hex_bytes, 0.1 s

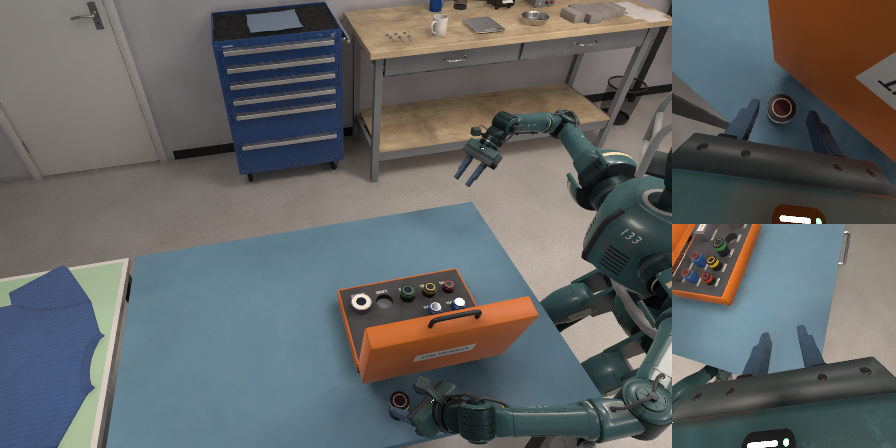R 382 885 1133, -57 71 -41, -59 0 81, 36. L 134 974 457, -48 71 52, 74 0 68, 66. Base. Camera 1857, -2 69 73, 100 3 0

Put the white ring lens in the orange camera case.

800800800800800800AB47E77F985F800800800605800800800
